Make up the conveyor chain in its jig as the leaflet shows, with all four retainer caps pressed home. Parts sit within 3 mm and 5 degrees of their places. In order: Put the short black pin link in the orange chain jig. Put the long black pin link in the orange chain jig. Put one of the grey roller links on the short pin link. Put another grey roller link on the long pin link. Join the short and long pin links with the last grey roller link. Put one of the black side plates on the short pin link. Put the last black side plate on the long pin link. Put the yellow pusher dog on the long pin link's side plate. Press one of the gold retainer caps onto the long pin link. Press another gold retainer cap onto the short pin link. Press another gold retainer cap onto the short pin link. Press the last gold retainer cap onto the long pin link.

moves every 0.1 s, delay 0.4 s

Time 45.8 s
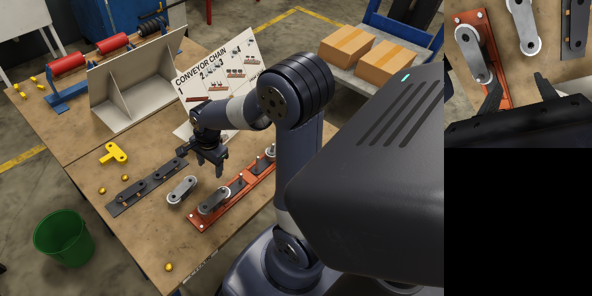C550 R492695389501600500423501564062e528578343

R487502494
R493500497
hold
hold
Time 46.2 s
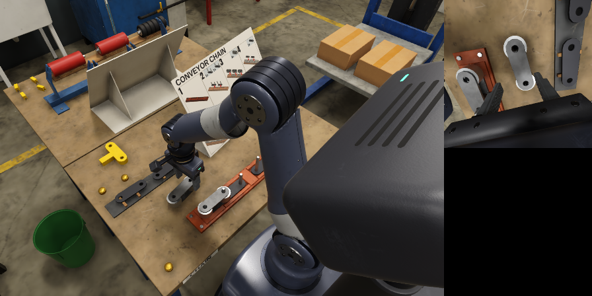C550 R474700380501600500421501562062e519581343

hold
hold
hold
R502500501
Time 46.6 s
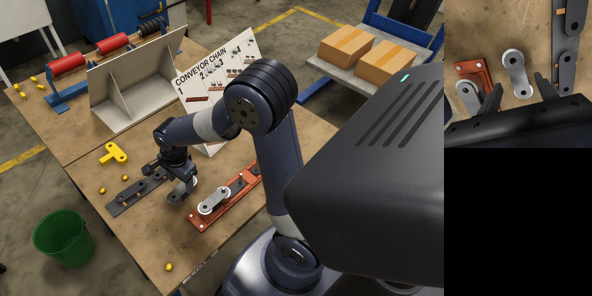C550 R469701377501600500421501561062e517581343

hold
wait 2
R500507500
R500514501
R500519501
